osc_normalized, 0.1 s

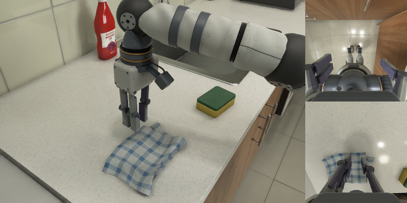R 331 -632 63, 3 0 -100, -100 9 -3, 27. L 281 -22 217, 0 0 -100, 0 -100 0, 120. Camera 699 -331 456, -66 -46 -59, -58 82 0

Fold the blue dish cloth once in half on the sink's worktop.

[0.000, 0.000, 0.000, 0.000, 0.000, 0.000, 0.55, 0.000, 0.000, 0.000, 0.000, 0.000, 0.000, -1.00]
